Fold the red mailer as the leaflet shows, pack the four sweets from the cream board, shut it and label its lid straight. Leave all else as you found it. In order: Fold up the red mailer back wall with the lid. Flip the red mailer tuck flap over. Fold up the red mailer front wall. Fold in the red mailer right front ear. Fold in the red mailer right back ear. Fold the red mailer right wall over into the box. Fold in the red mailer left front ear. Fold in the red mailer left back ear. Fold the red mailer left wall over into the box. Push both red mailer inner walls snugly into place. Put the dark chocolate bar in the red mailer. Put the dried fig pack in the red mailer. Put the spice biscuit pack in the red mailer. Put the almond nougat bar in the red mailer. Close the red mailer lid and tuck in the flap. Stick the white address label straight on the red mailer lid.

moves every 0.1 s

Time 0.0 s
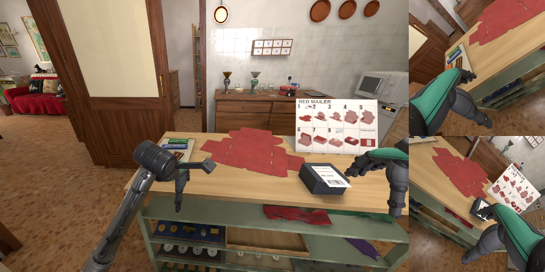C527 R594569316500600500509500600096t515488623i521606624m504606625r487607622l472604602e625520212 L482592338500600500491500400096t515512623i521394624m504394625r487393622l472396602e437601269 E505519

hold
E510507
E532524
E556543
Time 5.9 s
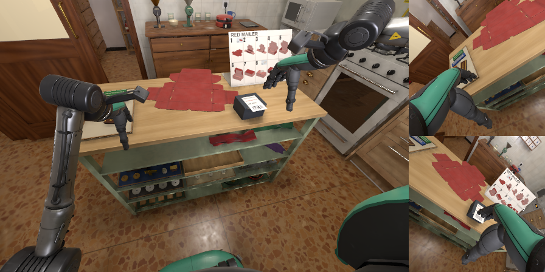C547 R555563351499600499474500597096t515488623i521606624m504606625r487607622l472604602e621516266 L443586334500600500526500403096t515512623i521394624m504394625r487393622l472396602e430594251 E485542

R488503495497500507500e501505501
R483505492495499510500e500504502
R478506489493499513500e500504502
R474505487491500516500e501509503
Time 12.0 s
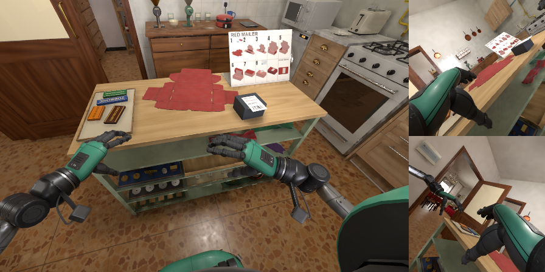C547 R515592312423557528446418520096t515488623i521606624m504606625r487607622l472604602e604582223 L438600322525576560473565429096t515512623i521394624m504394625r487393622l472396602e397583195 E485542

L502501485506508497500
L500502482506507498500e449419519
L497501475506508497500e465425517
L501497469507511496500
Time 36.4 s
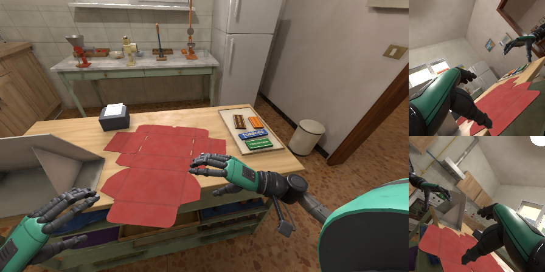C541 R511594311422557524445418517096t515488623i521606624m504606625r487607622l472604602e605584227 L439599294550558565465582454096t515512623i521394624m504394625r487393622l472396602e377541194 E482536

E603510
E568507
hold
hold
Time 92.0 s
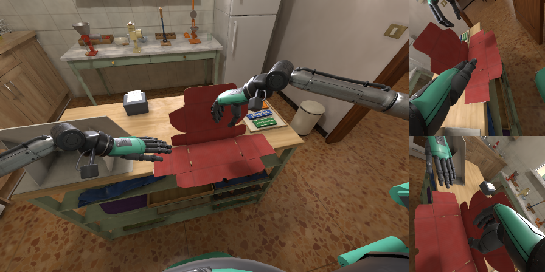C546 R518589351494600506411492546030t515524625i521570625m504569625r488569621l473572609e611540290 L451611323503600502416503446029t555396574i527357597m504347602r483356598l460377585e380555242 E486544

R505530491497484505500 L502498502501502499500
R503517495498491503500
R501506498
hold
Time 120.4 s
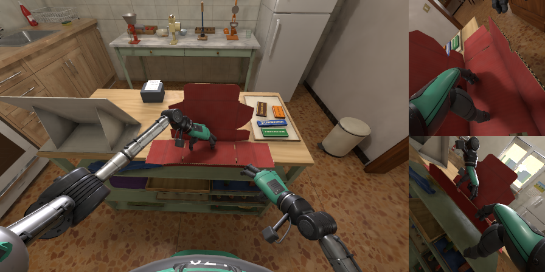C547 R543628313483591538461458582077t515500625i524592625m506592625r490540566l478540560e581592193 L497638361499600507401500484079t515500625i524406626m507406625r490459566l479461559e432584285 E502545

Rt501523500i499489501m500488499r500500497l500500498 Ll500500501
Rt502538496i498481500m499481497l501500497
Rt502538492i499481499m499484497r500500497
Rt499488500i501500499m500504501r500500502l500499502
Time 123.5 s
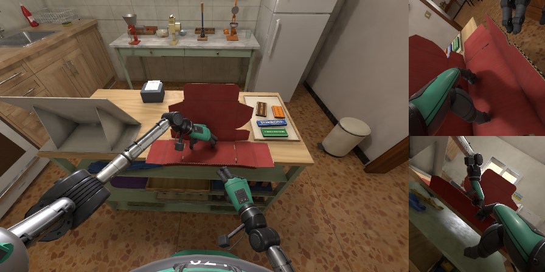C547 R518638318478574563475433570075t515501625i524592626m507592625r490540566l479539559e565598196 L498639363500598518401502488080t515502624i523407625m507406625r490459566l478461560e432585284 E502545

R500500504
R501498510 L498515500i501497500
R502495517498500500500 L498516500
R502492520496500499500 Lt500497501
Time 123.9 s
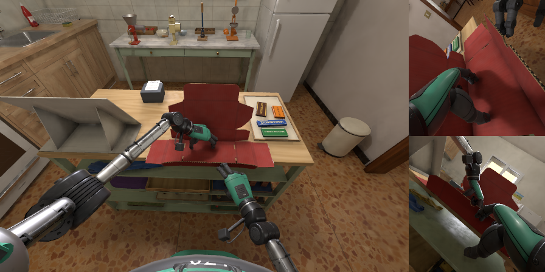C547 R518637322478575562475434571075t515501625i524592626m507592625r490540566l479539559e564599198 L498639364500598518401502488081t515502624i523406625m507406625r490459566l478461560e432585285 E502545

R501490521494500498500
R501491522492500497500 Li501496501
R501494522491500497500
R501497523491500497500e480507521 L498516500t500497500
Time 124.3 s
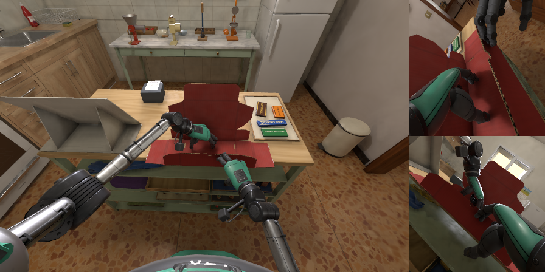C547 R519634330481583553472444578074t515501625i524592626m507590625r490540566l479539559e553602204 L498639364500598518401502488080t515501625i524406626m507406625r490459566l478461560e432585285 E502545

R501501524490500496500m499503500e489508526 Lt500497500
R502505523490500496500e494508528 Li501496499
R502507521490500497500e498507527
R502509518491500497500m499505501e500505525
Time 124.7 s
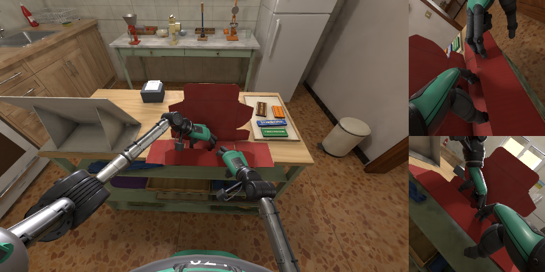C547 R519635338485590541469456585073t515501625i524592626m507588624r490540566l479539559e550605215 L498639364500598518401502488080t515501624i523406626m507406625r490459566l478461560e432585285 E502545

R502511515491500497500m499506501e501503521
R502515513491500497500e502503519
R503519511492501497500m499511502e503502517 Li502497499
R503519509493501497500m498513503 L500517501
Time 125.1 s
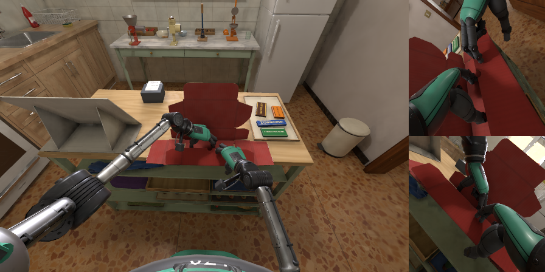C547 R519636342487593536468462587073t515501625i524593625m507586623r490540566l479539559e551606223 L498640365499598518401501487081t512500624i522403625m507406625r490459566l478461560e432585286 E502545

R503519506494500498500m498514503 L499517501t503498501
R502519506i500499500m498514504 L499518501498501501500t504498501i503500500
Ri500498500m497515504 Lt505498501
Rm497516504 L498518501i504501501
Rm497518504 Lt505497501
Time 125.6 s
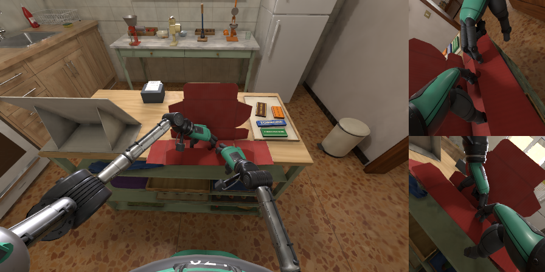C546 R519636342488592536468462587073t515501625i524593625m507586623r490540566l479539559e552606224 L498640365499598519401501488081t513501624i522404625m507406625r490459566l478461560e432585286 E502545

Rm497519504 Lt506497500i504501501
Ri500498501 L498519501i504502501
Ri500500501m497520504 Lt506497500
Ri500501500m496520504 Li504503501
Lt506497501
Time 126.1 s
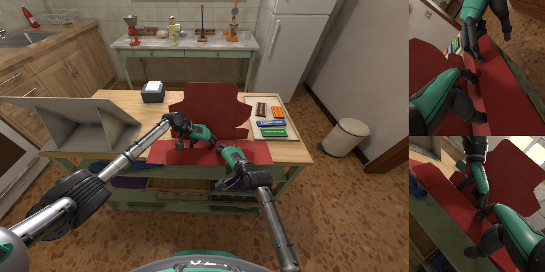C546 R519636342488592536468462587073t515501625i524592626m506587624r490540566l479539559e552606223 L498639365500598519401502488081t514501624i523403625m507406625r490459566l478461560e432585286 E502545

Rm496520503 Lt507497501i504504500
hold
Rm497521503 Lt507496501i504505500
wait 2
Rm496522502 Lt507495501i503505501
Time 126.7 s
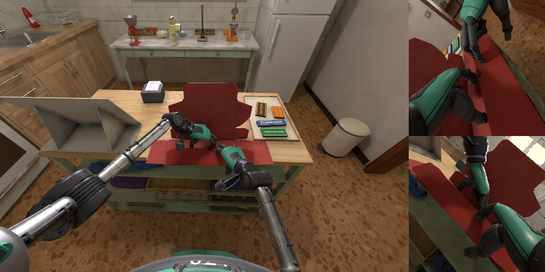C546 R519636342488592536468462587073t515501625i524592625m506587624r490540566l479539559e551606223 L498639365499598519401502488082t514502624i524404625m507406625r490459566l478461560e433585286 E502545

Li503506501
Lt508495501
Rm496522502
Rm497523502 L498520499t508494502i503507502
hold
Li503507502
L497520499i503507501
hold
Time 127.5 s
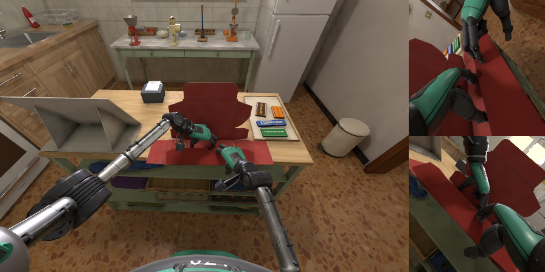C546 R519636341488592536468462587074t515501625i524592625m506588624r490540566l479539559e551606223 L498639365499598519401502488081t514502625i524405626m507406625r490459566l478461560e432585286 E502545

hold
Rm497523502 Lt509493500i503508501
hold
Rm497524501
hold
Li503509501
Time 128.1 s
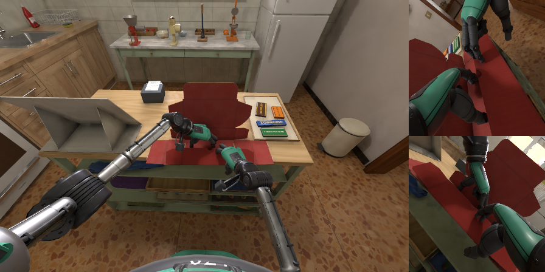C546 R519636341488593536468462587074t515501625i524592625m506589623r490540566l479539559e551606223 L498639365500598519401502488082t514502624i524404625m507406625r490459566l478461560e432585286 E502545

Lt509492501
hold
Li503510501
hold
Lt510491501
Li502511500
hold
hold
Lt510490501i502511501
hold
hold
Rm497522502 Lt511490501i502512502
hold
Lt511489501
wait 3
Li502512502
hold
hold
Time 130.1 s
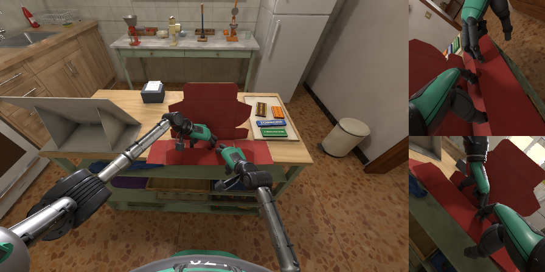C546 R519636341488593536468462587074t515501625i524592625m506589623r490540566l479539559e551606223 L498639365500598519401502488080t516501624i524406626m507406625r490459566l478461560e432585286 E502545

Li502512501
hold
Lt509490502
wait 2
Li502512500
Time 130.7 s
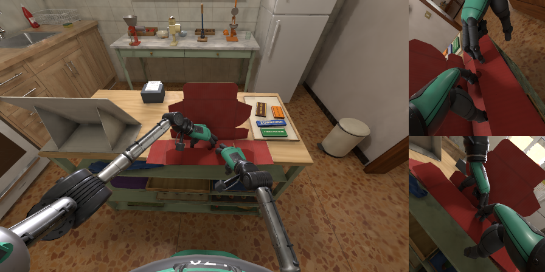C546 R519636341488593536468462587074t515501625i524592625m506589623r490540566l479539559e551606223 L498639365499598519401502488079t516501625i524407626m507406625r490459566l478461560e432585286 E502545

Lt508490501
Li502511500
Rm497521502 Lt508490500
R502517507
R502513505496501500500e504501503
R502509503499501501500e509501498 Li501510501
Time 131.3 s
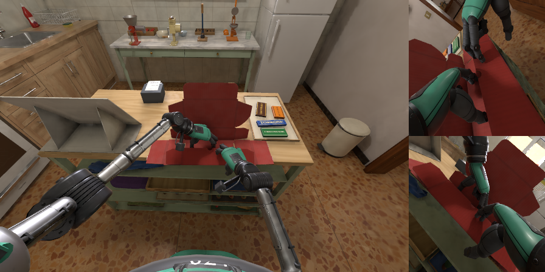C547 R520636340488592537469461587075t515501625i524592625m506590624r490540566l479539559e552606222 L498639365499598519401502488080t516501624i524407625m507406625r490459566l478461560e433585286 E502545

R502505500502500502500e511500494
R501500497503500502500e512498490 Lt507490501
R499497491505500503500e516496485
R498496486508500504500m500505500e520494480 L496519499t506489501i500509502
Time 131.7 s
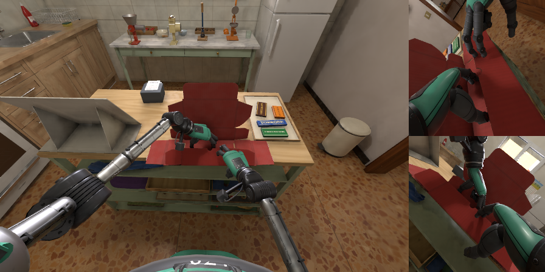C547 R520634336485588545470452583084t515501625i524592625m503608626r490540566l479539559e558605216 L498639364500598518401502489080t517501624i526407625m507406625r490459566l478461560e432585285 E502545

R498498483508500504500m500498500e520494478 L496519498t505489501
R498500483507499503500m501493501e517493480 L497518498i499509502
R498503485506499503500m501490501e511493482 Lt504489501i499508501
R499504488506500503500m502490500e506494484 Li499508501
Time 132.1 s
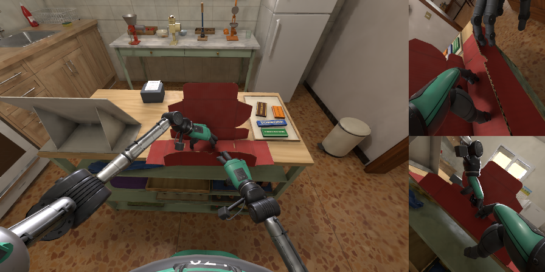C547 R519633329481581555472442577080t515501625i524592625m505600626r490540566l479539559e564602207 L498639364500598518401502489079t517501624i525407626m507406625r490459566l478461560e432585285 E502545

R499505489505500502500m502491499e504495486
R500505490504500502500m501494499e503495488 Lt504489501i498507500
R502503489e505494487 Lt503489501
R506502487501500501500e507493486
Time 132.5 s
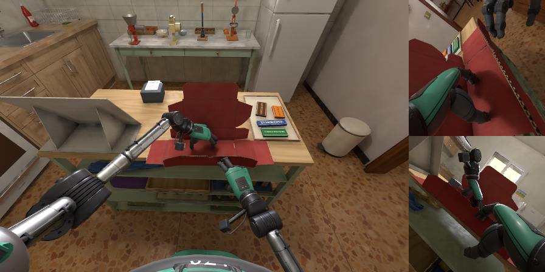C547 R519634323479578559474437573076t515501625i524592625m506593625r490540566l479539559e566600201 L498639364500598518401502489079t516501624i524407625m507406625r490459566l478461560e432585285 E502545

R508500487m500499500e509492486
R508499488e509492487 Li499507501
R505500494500500500500e505495492
Re502498497 Li499506501
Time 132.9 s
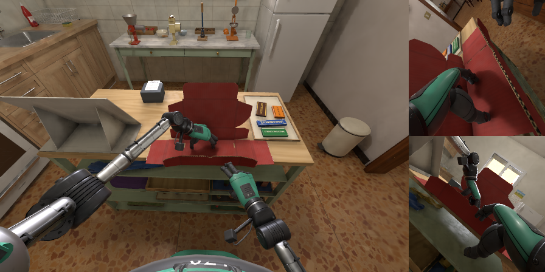C547 R522634319479577560474437573076t515501625i524592625m506592625r490540566l479539559e569597196 L498639364500598518401502489079t516501624i523407625m507406625r490459566l478461560e432585285 E502545

Lt503490501
hold
R501501502
Li500506501
R507501503498500500500t500505500i500495500m500494500
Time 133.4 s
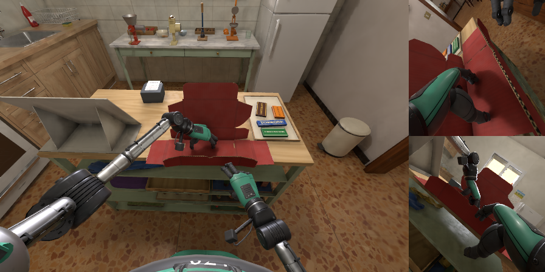C547 R522634319479577560474437573075t515501625i524592625m506592625r490540566l479539559e570597196 L498639364500598518401502489079t516501624i523407626m507406625r490459566l478461560e432585285 E502545

R518501503494500499500t500510500i500490500m500490500 Li500505501
R530501503490500499500i500495500m500496499r500500499l500500499e528495505
R539501502488500499500t500499500m500499500r499500500l501500500e536491507
R542501502487500499500t500502500i500497500m500498500l500500501e541487510
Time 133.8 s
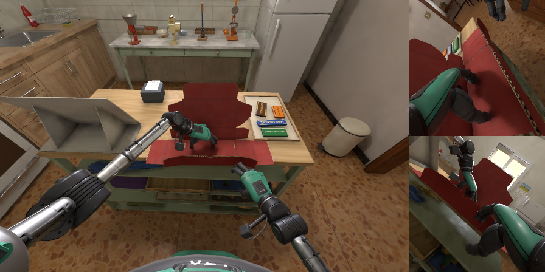C547 R534634318480584550473446580061t515510625i524585625m506585625r490540566l479539559e581594198 L498639364500598518401502489079t516500624i524407626m507406625r490459566l478461560e432585285 E502545

R543500503486500498500t500511499i499493500m500493500r500500499l500500499e544483512 Lt502490501
R538502507488500498500t502529496i499486499m500486498r500500497l500500498e538485516 L497517500i500504500
R529506513491500499500t500499500i501500500m500499500r500500501l501500500e528491520
R519510518495500499500t499490501i501504500m500504501r500500502l500500501
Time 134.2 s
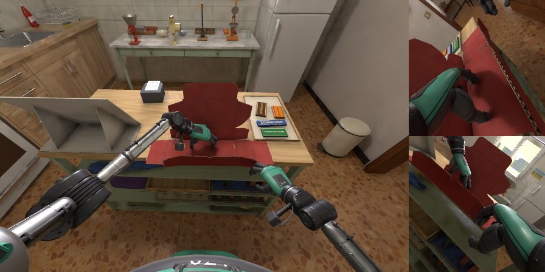C547 R549635320481592535472461588034t516526623i523575625m506575624r490540564l479539558e596589205 L498639364500598518401502489079t516500624i524406625m507406625r490459566l478461560e432585285 E502545

R510511520498500499500r500500502 Lt502491501
R504509521499500501500
R503505524499499503500 Li499504501
R503502526498498504500 Lt501491501
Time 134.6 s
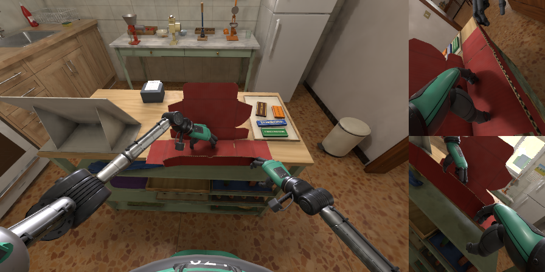C547 R552638328480592533472462588054t515512625i524581625m506581626r490540566l478539559e600589214 L498639364499598518401501488079t516500624i524406625m507406625r490459566l478461560e432585285 E502545

R503501528497498504500
R500500529493498504500m500501500 Lt501492501
R494498529489498504500
R488497527485498504500
